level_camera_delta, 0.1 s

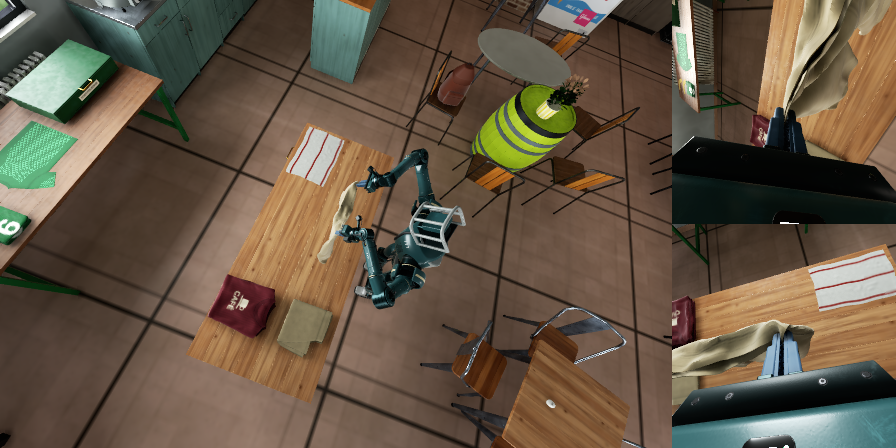R 342 1388 767, -59 78 22, 36 1 93, 3. L 223 1403 472, -52 81 28, 76 59 -28, 4. Base. Camera 2724, 14 93 35, 99 -15 0

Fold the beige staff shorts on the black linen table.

R497502502506496500499 L497489505496497505502 B500500500
